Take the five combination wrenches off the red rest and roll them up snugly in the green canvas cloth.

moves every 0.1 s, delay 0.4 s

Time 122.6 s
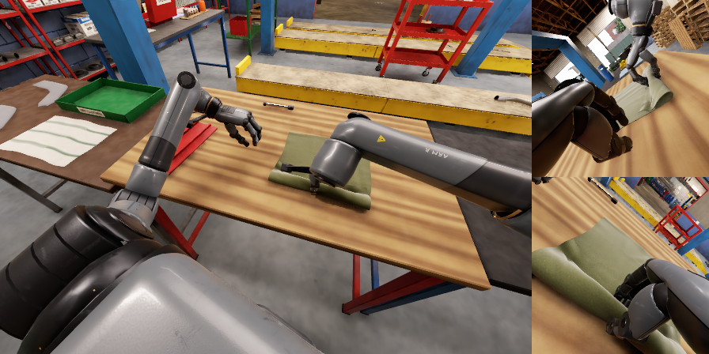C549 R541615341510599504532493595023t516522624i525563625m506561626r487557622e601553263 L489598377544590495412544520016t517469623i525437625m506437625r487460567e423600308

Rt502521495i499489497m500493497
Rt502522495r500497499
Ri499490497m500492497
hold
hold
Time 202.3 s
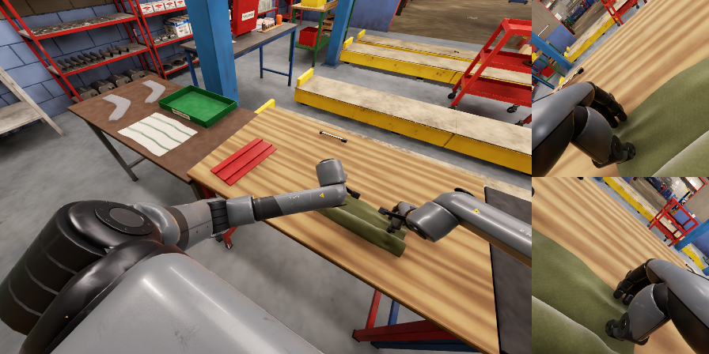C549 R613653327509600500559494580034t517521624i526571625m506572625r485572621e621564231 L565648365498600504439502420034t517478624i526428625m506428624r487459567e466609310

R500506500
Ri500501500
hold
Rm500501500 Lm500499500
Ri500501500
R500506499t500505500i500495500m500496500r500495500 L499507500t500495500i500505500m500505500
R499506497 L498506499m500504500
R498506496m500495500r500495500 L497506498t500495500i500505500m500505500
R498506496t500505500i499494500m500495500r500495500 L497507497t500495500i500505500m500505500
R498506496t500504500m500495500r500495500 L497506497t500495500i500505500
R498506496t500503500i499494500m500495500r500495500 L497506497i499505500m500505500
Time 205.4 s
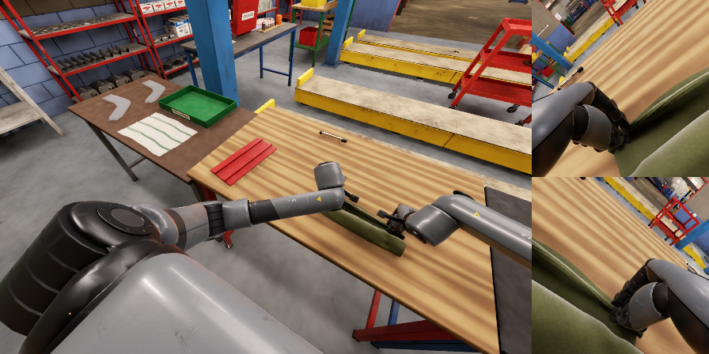C549 R611653325509600500559495580000t517537624i524551625m506550625r487548621e621564229 L563648362498600504439502421000t517461625i524445624m506450625r487459563e463611308

R500499496 L496497499499500501500r500499498
R499495495 L496493498r500499498
R498491494 L496490497
R497490494 L494489496r500499498
R498490494 L494489495
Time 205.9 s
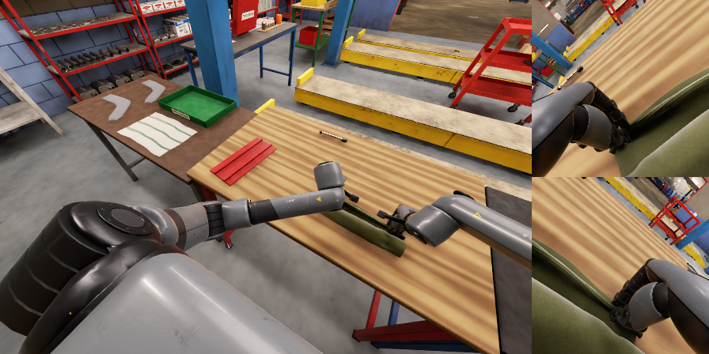C549 R610653323509600499559495581000t516538624i524551625m506550625r487548621e621563228 L562648361498600503439501421000t517460625i524446624m506450625r487459559e462611308

R498491493499500499500 L494490494
R497492493500500499500 L493491494501500500500
R496493493 L493492493
R496493493501500499500 L493493492501499500500
R497493492501501498500 L492493491502499499500
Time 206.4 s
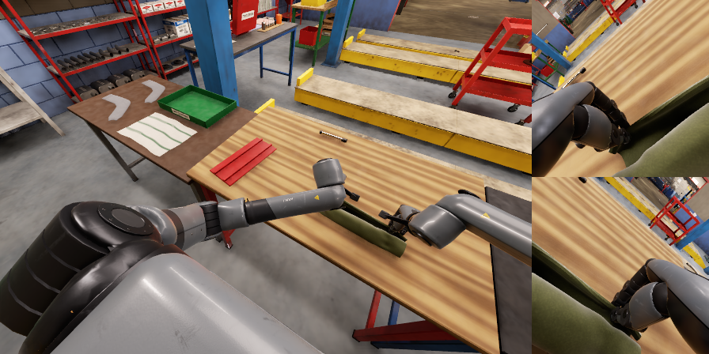C549 R608648321509600499559495581000t516538624i524551625m506550625r487548621e622561226 L560643358498600503439501421000t517460624i524446624m506450625r486458556e460611308

R497494492502501498500 L492495491502500499500
R496495492502500498500 L492496491502500499500
R495496491502500498500 L492497490503500498500
R495497490502500498500 L492498490503500498500
R495498490503500498500 L491500490503500498500
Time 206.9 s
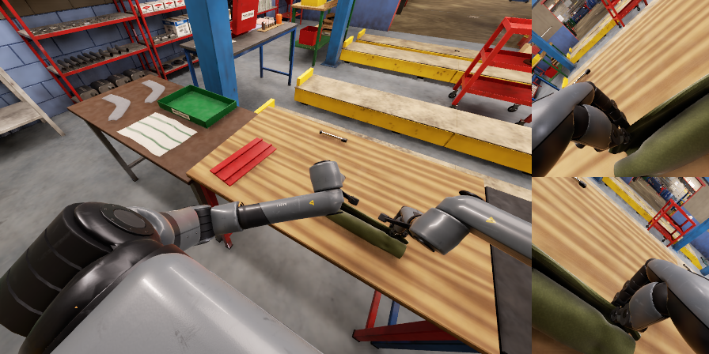C549 R606645317511599501559493580000t516538624i524551625m506550625r487548621e623559223 L557638353499600505440504420000t517460624i524446624m506450625r486457556e456612306

R495499490503500497500 L491500489503500498500
R495499489503500497500 L492501489503500498500
R495499490502500498500 L493501490503500498500
R496499492502500498500 L494500491503500498500
R497500493502500498500 L495500492
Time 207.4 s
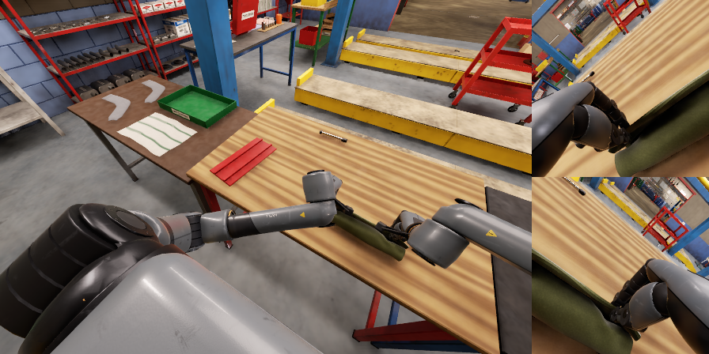C549 R603643313514599506559487580000t516538624i524551625m506550625r487548621e623558220 L552637348503599510440510421000t517460624i524446624m506450625r486457556e450614302

R498500494 L496500494501500499500e493499499
R499500496501500499500 L497500497
hold
hold
R501500500
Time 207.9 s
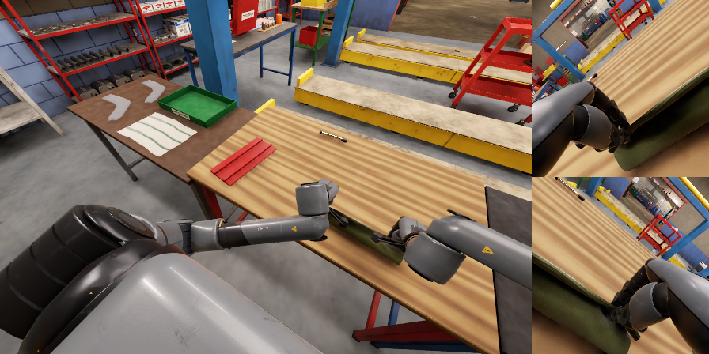C549 R600642309518598510558481579000t516538624i524551625m506550625r487548621e624558217 L549637342506599515440515421000t517460624i524446624m506450625r486457556e445616298

hold
R500500499 L499500499501500500500
R500499498 L498500498
R498500496501501499500 L497500497501500499500
R497500495502501499500 L496500495502500499500
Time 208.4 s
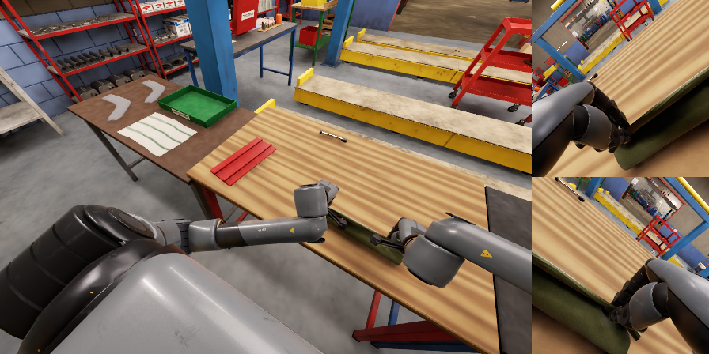C549 R600642308518598511558480579000t516538624i524551625m506550625r487548621e624558216 L549637342507599515440516422000t517460624i524446624m506450625r486457556e443616298

R496501493502500498500 L494500493502500499500
R496501492503500498500 L494501492502500498500
R495502491503500498500 L494501492502500498500
R496502492503500498500e500498500 L494501491503500498500
R490502495503499499500e500486515 L494501492503500498500
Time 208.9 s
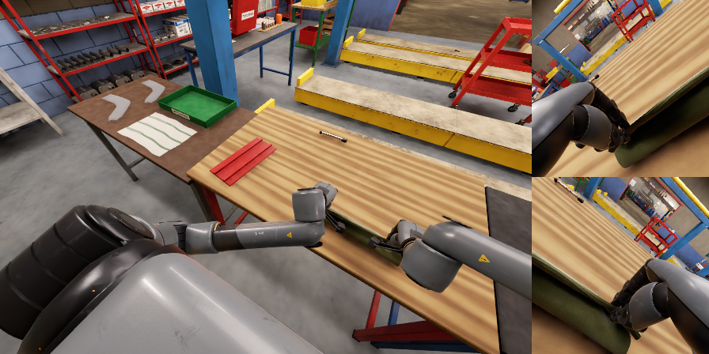C549 R599642307520597513558478578000t516538624i524551625m506550625r487548621e624559216 L548637340508598518440519422000t517460624i524446624m506450625r486457556e442616296

R486503496502499500500e498467536 L494502493
R494502494501500499500e492450548 L494502494501500499500
R498501494501501498500e483447555 L494502493502500498500
R499501492501501498500e474452556 L494503492503500498500
R499501491501501497500e473465547 L494504491502500498500
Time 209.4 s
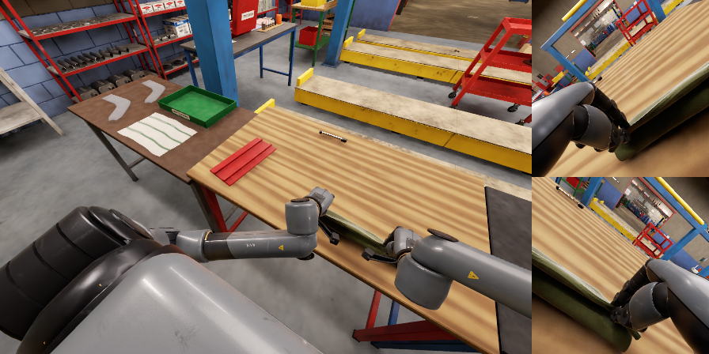C549 R594643304522596519557472577000t516538624i524551625m506550625r487548621e624557217 L544637336511597522441524423000t517460624i524446624m506450625r486457556e437617293

R498501491501500497500e477480535 L495503491502500498500
R497503492501500498500e483491524 L495504492
R497504494e488496517 L496504494
R498504496e491499512 L497503496501500500500
R499502498e494499508 L498501498
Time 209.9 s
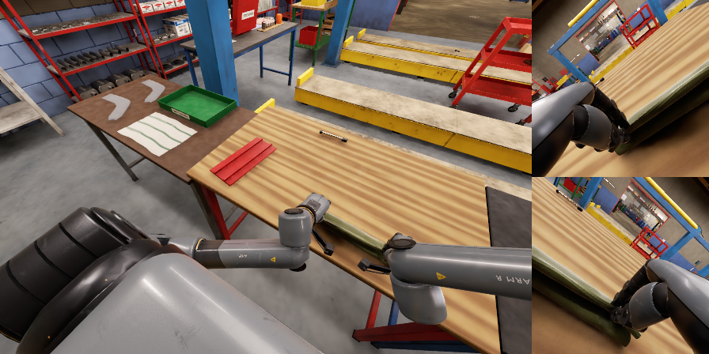C549 R594643300525594522556468576000t516538624i524551625m506550625r487548621e615533243 L542639331514596525442529424000t517460624i524446624m506450625r486457556e432617288

R499501498e497500504
Re498501502
hold
hold
hold
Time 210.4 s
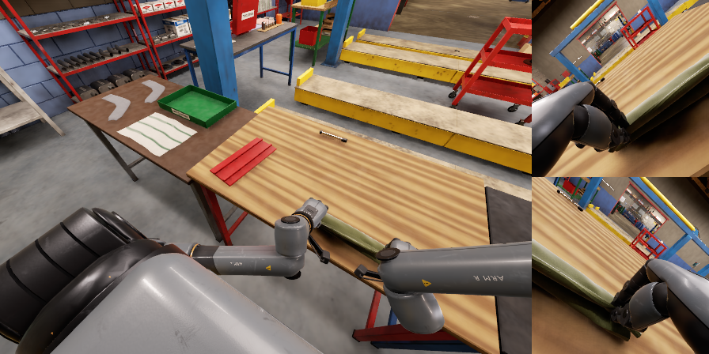C549 R592645297526594523556466576000t516538624i524551625m506550625r487548621e608530252 L540640329515595527442531424000t517460624i524446624m506450625r486457556e429617286

L499500500
Rt502519492i499490495m500497497r500504500 Lt502481492i500505497m500507495r500500502
Rt501504497i501506500m500507499r499511501 Lt500497497i500496499m500495498r500502506
Rt500491499i501513500m500515500r499513500 Lt500511499i501490500m500486499r500501507
R500500500501500500500t500488500i501516501r499514500 Lt499514500i501489501m500485500
R500500500t500488501i501511499m500510500r499508499 Lt499514501m500488501r500501505
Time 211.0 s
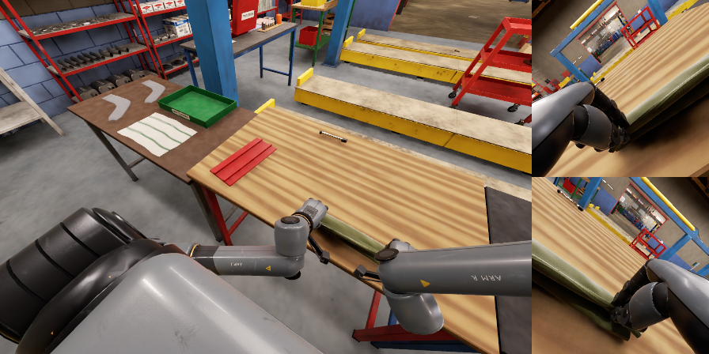C549 R592645297526594522556466576000t516538624i524551625m506550625r487548621e608530253 L540640329515595527442531424000t517460624i524446624m506450625r486457556e429617286

R500500500500500500500t500495500i500504499m500503500r500505500 Lt500506500m500496500
Rt500499500 Li500499500
R499500500 Li500501500m500501500r500500501
R498500499 L500500499i500501500
R498500498 L499500498
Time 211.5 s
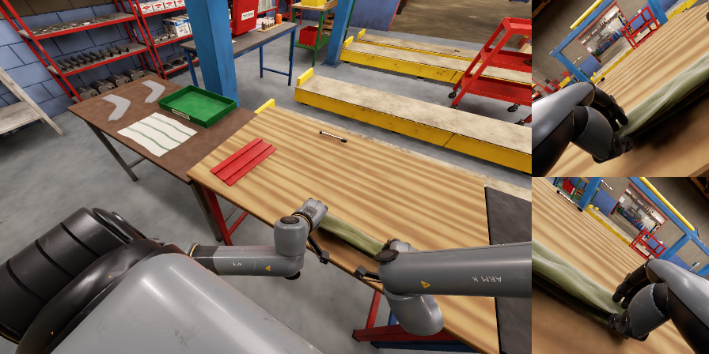C549 R592645297526594523556466575021t517528623i525566625m506565624r486564621e608531253 L539640329515595527442531424021t517471624i525434624m506434624r487459564e429617286

R497500496499500500500 L497500496499500500500
R497501494498500501500 L496501495498500501500
R496501494 L496501494
R496501494499500501500 L496501494499500501500
R495501494498500502500 L496500494498500502500
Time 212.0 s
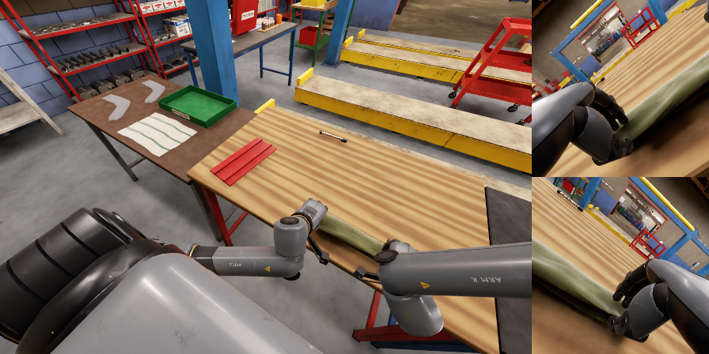C549 R592645297526594523556466576022t517527623i525567624m506566624r486566621e608531253 L539640328515595527442531424022t517473623i525434625m506434624r487460567e429617285

R495500494498500502500 L495500494498500502500
R496498494498500501500 L496499494498500501500
R496496494498500501500 L496497494498500501500
R497494496497500502500 L497494496497500502500
R498491498496500503500 L498491498496500503500
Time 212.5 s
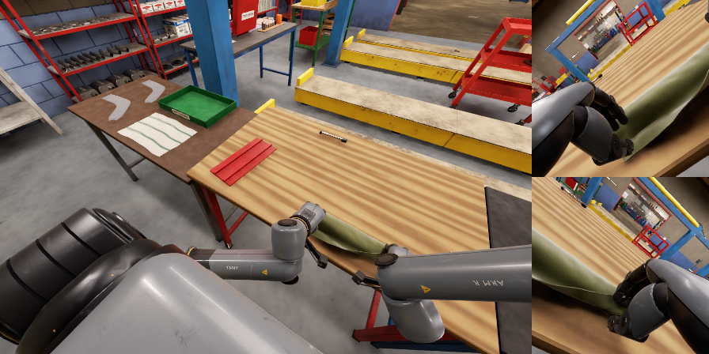C549 R589646293524595519557470577022t517527623i525567624m506566624r486566621e608531253 L537641325513596524442527423022t517473623i525434625m506434624r487460567e427617284

R501488499495500503500 L500488500496500503500
R502486501495500503500 L502487502495500504500
R503487504494500504500 L504487505494500504500
R504489507494500504500 L505488507494500504500
R506492509495500504500 L505491508495500504500e516501515
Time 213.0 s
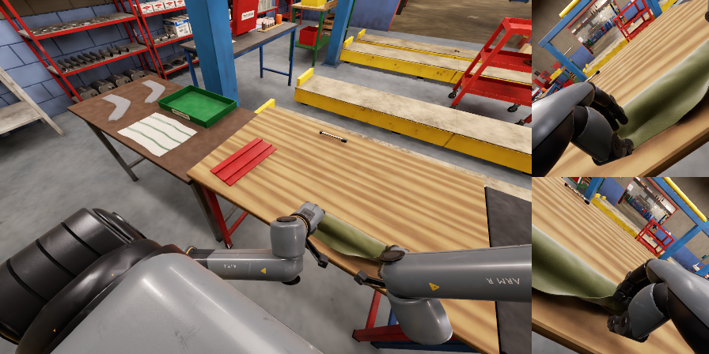C549 R588643291520597514558476578022t517527623i525567624m506566624r486566621e608526251 L535638323509598518441520422022t517473623i525434625m506434624r487460567e427617284

R506495510495500504500e501491489 L506494509495500504500
R504497507496500503500e502496492 L504497507
L502498503499500501500
hold
hold
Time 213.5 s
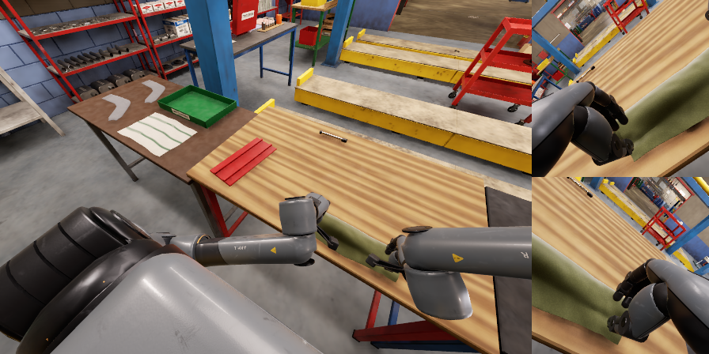C549 R590638293514599504559488580022t517527623i525567624m506566624r486566621e608516245 L538632326502600508440508421022t517473623i525434625m506434624r487460567e435617289

hold
R501500500
hold
hold
hold
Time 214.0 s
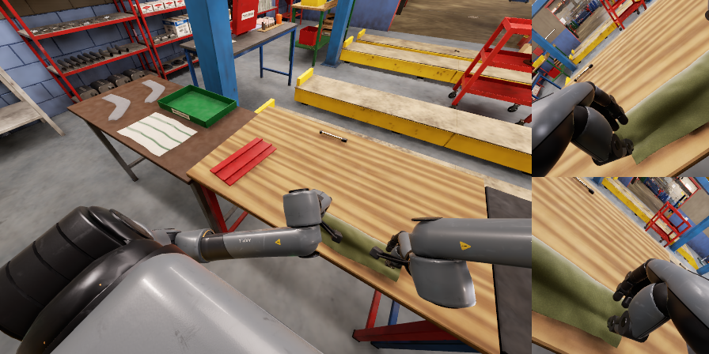C549 R590637294512599502559492580022t517527623i525567624m506566624r486566621e608515243 L539632328500600506440505421022t517473623i525434625m506434624r487460567e438617292

hold
hold
R501500501t500494500i500505500m500506500r499506500 L501500502t500506500i501494500m500494500
R503500503t500489500i501510500m500511500r499511500e505504495 L502501504t500511500i501489500m500489500
R505500505e508506492 L504501506499500500500
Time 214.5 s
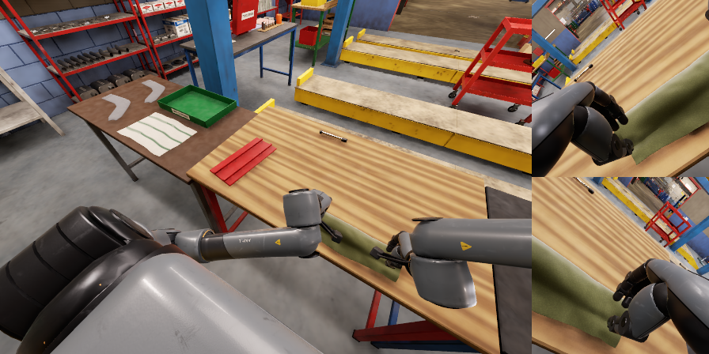C549 R590637294512599502559492580022t517527623i525567624m506566624r486566621e608515242 L538632328500600506440505421022t517473623i525434625m506434624r487460567e438617292

R506500506500500501500e507505493 L505501509
R508501508e506504494 L507501512499500501500
R508502509499500501500e505506494 L507501513499500501500
R508503510e505506496 L507502513499500501500
R508504510499500501500e504506498 L507502513499500501500
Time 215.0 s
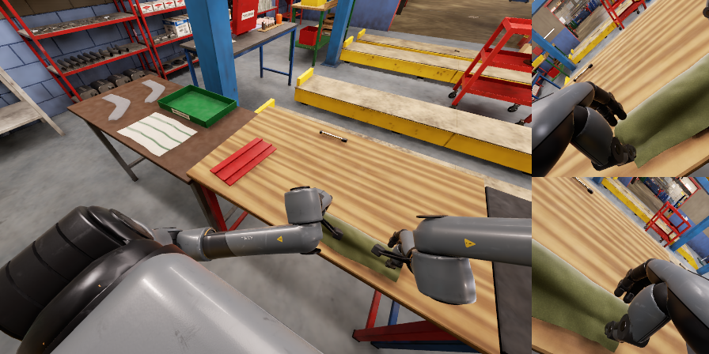C549 R592637296512599502559492580042t517518623i526576624m506576625r485576621e610516241 L540632330500600505439504421042t517483623i526424625m506424624r487460567e439617293

R507505509499500502500 L508504512499500501500
R506506508 L508506511499500500500
R505507507499499501500 L507508510499500500500
R504509506 L505509509499500501500
R502509504 L503510506
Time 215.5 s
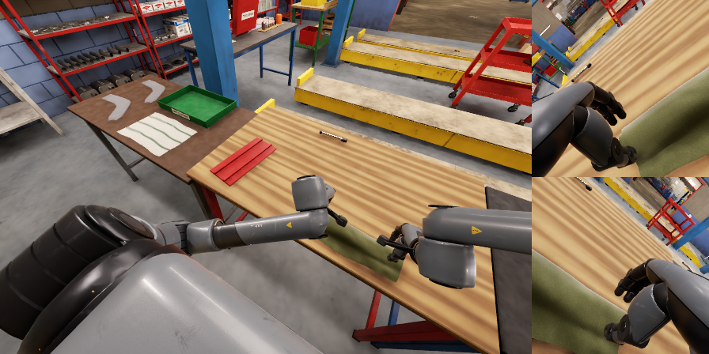C549 R596639301510600500559495580044t517517623i526577624m506577625r485577621e612519239 L544633337498600504439502420044t517484623i526423625m506423624r487460567e444616296

R500509501 L502510503
R500507500 L501509501
R500505500 L500506500
L500503500
hold
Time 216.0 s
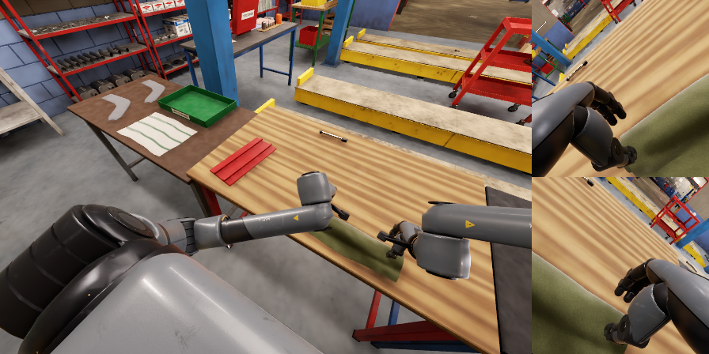C549 R598643304508600499559496581044t517517623i526577624m506577625r485577621e612522241 L547638341497600502439499420044t517484623i526423625m506423624r487460567e447616298

R500500500
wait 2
R500502500 L500502500
R501504501 L501504501
R501505502 L502505501
R501506501 L502505501
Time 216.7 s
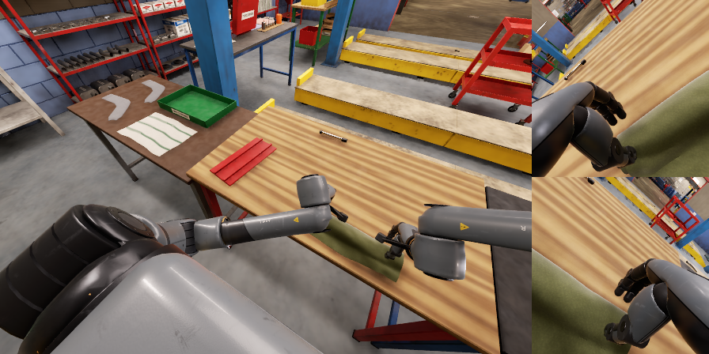C549 R598645304508600499559496581044t517517623i526577624m506577625r485577621e613524242 L547641341497600502439500420044t517484623i526423625m506423624r487460567e447616298

R501506501 L502505501
R500505500 L501505501
R500505500 L501505500
R500506500 L500505500
R500505500 L500505500
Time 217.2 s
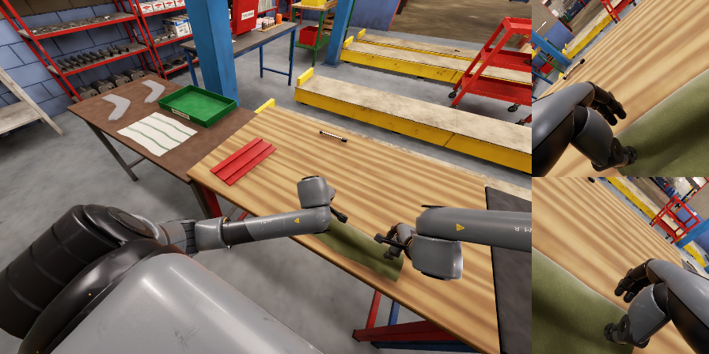C549 R598647305508600499559496581044t517517623i526577624m506577625r485577621e613526243 L547643342497600502439499420044t517484623i526423625m506423624r487460567e447616298

R500505500 L500505500
R500504500 L501503499
R500503499 L500502500
L500502500t500500501
hold
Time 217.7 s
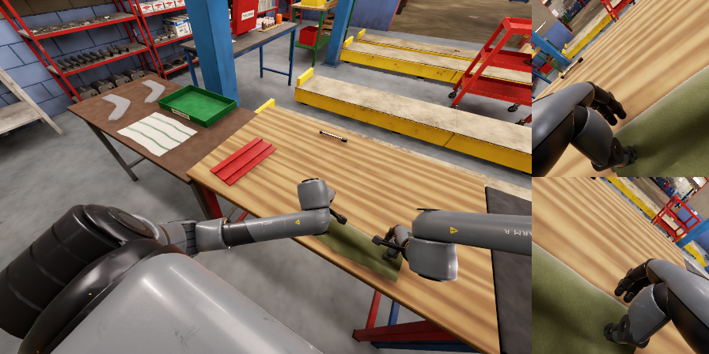C549 R599650305508600499559496581044t517517623i526577624m506577625r485577621e613528245 L548645342497600502439500420044t517484623i526423625m506423624r487460567e447617297

Lt500500501
Rt500500501
hold
hold
hold
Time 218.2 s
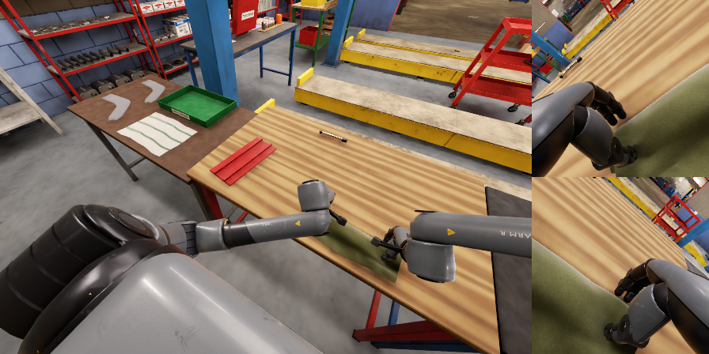C549 R599652305508600499559496581044t517517623i526577624m506577625r485577621e613530245 L548646342497600502439500420044t517483624i526423625m506423624r487460567e448617297

Lt500500499
R500501500
L500502500t500501499
R500502500t500499499
Lt499501500
hold
L500502500
R500502500
Lt500501501
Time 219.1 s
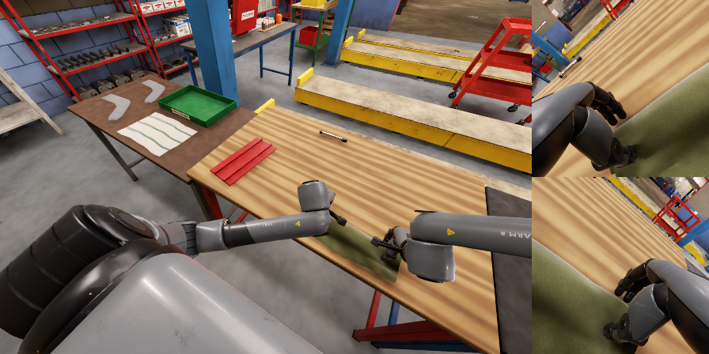C549 R599652305508600499559496581043t517517624i526577624m506577625r485577621e613530245 L548647342497600502439499420044t517483623i526423625m506423624r487460567e448617297

hold
hold
Rt499500501 L500502501
Rr500499500 Lt499500500
Rt500505500i500496500m500495500r500495500 L499501500t500495500i500505500m500505500
R499501498t500505500 L498501499
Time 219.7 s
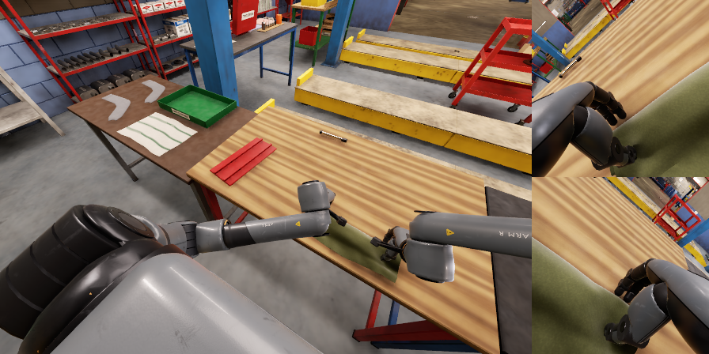C549 R599652305508600499559496581044t517516623i526577624m506577625r485577621e613530245 L548647342497600502439499420044t517484624i526423625m506423624r487460567e448617297

R499501497t500505500i500496500m500495500r500495500 L498502498t500495500i500505500m500505500
R499502498t500504500i500496500m500495500r500495500 L498502498t500495500i500505500m500505500
R499502498t500504500m500495500r500495500 L498501498t500495500i500505500m500505500
R498501498t500504500i500496500m500495500r500495500 L498501498t500495500i500505500m500505500
R498501498t500504500i500496500m500495500r500495500 L498502498t499495500i500505500m500505500
R498502497t500504500m500495500r500495500 L498502497t499495500i500505500m500505500
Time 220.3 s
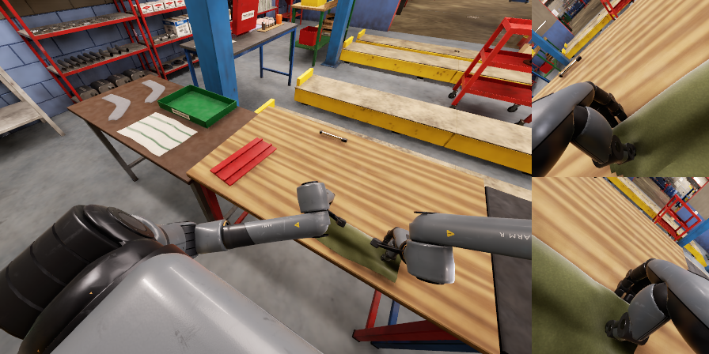C549 R598652304508600499559496581034t517521624i526572624m506572625r485571621e613530245 L548647341497600502439499420034t517479624i526429625m506428624r487460567e447617297

R498502497t500504500i500496500m500495500r500495500 L498502497t499495500i499506500m500505500
R498501497t500504500m500495500r500495500 L498502498t500494500i499506500m500505500
Rt500504500i500496500m500494500r500494500 L498502499t500494500i499507500m500505500
R500502499t500504500i500496500m500494500r501494500 Lt500494499i499507499m500506499
Rt500505500i500495500m500494499r501494500 L499502500t500493499i499508499m500506499
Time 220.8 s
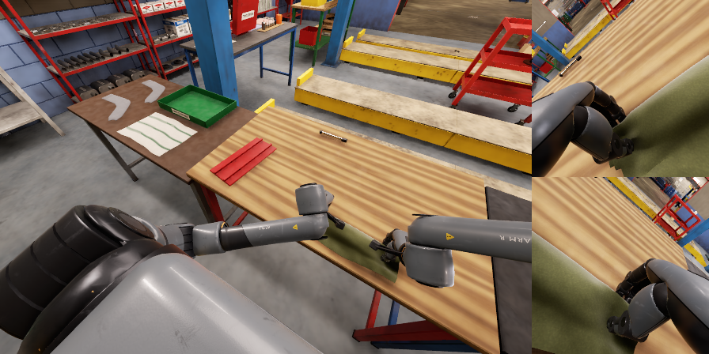C549 R597652303508600499559496581022t517527623i525567624m506564625r486563621e613530245 L547647340497600502439500420020t517472624i525435625m506436625r487460567e446617296

Rt500505500i500495500m500493499r501494500 Lt500498499i499508499m500506499
Rt500506500i499495500m500493499r501494500 Li499508499m500505500
Rt500507500i499494500m500494500r501494499 Li499508499m500505500
Rt500502499i499494499m500493499 L500501500i499508498m500506499
R500502499i499493499m500493499 Lm500507499
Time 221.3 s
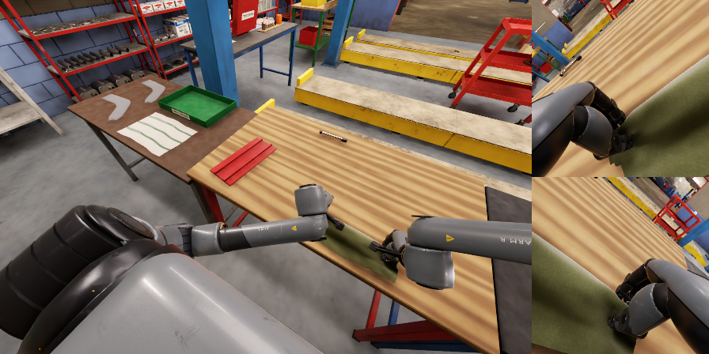C549 R597652302508600499559496581012t517531624i525562625m506557625r487554621e614530245 L546647339497600502439500420008t517467624i524442626m506443625r487460567e445618295

Ri499493500r500499500 L499502500t500497500i500504499m500502499
R501502499 Lt500492498i500505498m500503498r500500499
Ri499493499 Lt500487497i499507498m500505497r500500497
R500502499t500508498i500496498m500496498 Lt500487496i499508497m500506497
Rt500512497i500495497 Lr500500497
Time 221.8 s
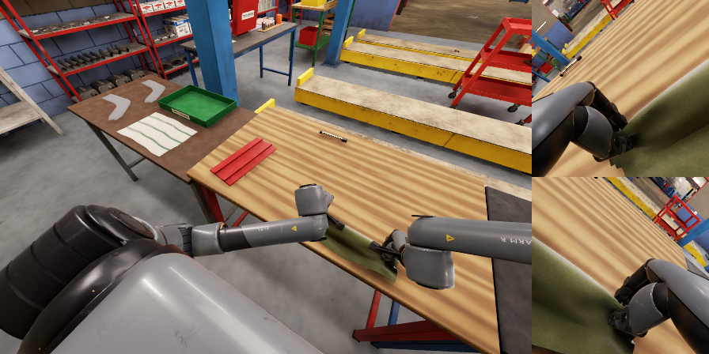C549 R596652302508600499559496581005t517531624i524555625m506550626r487548621e613530244 L546647339497600502439500420005t517470624i524449625m506448626r487460567e445617295

Rt501514496i500494497m500495497 Lr500500497
Lr500500497
Lr500500497
Rt501514496i499493497m500494497 Lt501487497i499509497m500507497r500500497
Rt502523492i499488495m500491496 Lt502478492i499514494m500511494r500499498
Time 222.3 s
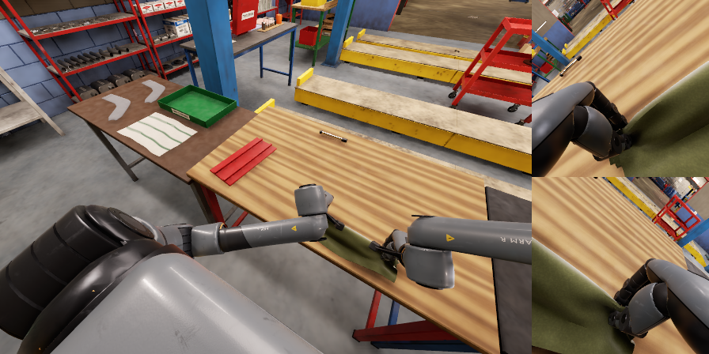C549 R596652302508600499559496581001t517533624i524551624m506549626r487547621e613530244 L546647339497600502439500420002t517467623i524449625m506448625r487460563e445618295

R501501499t503531487i499483492m500489494 L500501500t503469487i498518492m500515491
R501500499t503531486 L500500501i498519492m500515491r500499499
R501499500 L499500501r500499498
R500498500t503531486i499482492 L499498500t504469486
R500497500 L499497500t504468486i498519491m500514492r500499499
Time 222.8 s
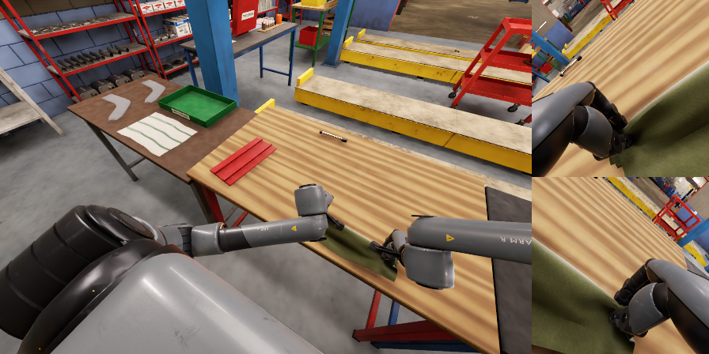C549 R596652302508600499559496581000t518534623i524551624m506550626r487547621e613530244 L546647339497600502439500420000t517466623i524449625m506449625r487459559e445617295

R501495500 L500495501
R501493500i498481491 L500493501
R501492500 L501492501
R502492501501501499500 L502491502501500499500
R503490503502500498500 L503490504502500498500
